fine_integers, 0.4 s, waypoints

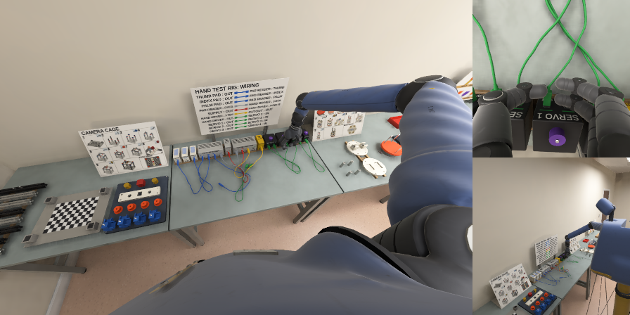R 782 -531 44, 0 0 -100, 0 100 0, 12, tips 0 -18 158, 15 16 160, -15 17 160. Base. Head -12 52. Camera 131 -25 880, 60 -12 -79, -21 -98 0
78211,-53112,4423,57,-31399,65,1205,0,-1799,15819,1517,1629,15995,-1517,1684,16013,0,0,0,-2085,9072

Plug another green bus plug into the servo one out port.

78722,-53150,4480,66,-31414,67,1192,0,-1815,15828,1517,1601,16003,-1517,1694,16012,11,0,3,-2079,9071
